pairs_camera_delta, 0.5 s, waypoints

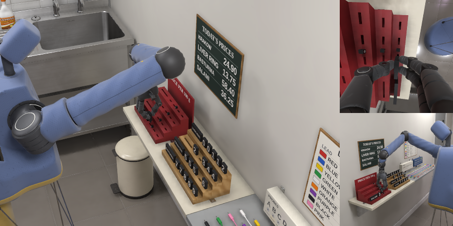R -101 2 2343, 7 80 60, -92 28 -27, 7, tips 0 -14 175, 15 15 178, -15 15 178. Base. Camera 1449, 1 -82 -58

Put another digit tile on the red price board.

position x=+3 y=+12 z=+6 rotation rx=+0.3 ry=-0.1 rz=+0.3 grip=-7 thumb thumb_x=+0 thumb_y=+10 thumb_z=-4 index index_x=+0 index_y=-12 index_z=-5 middle middle_x=+0 middle_y=-12 middle_z=-5 | base forward=+0 left=+0 turn_left=+0.0
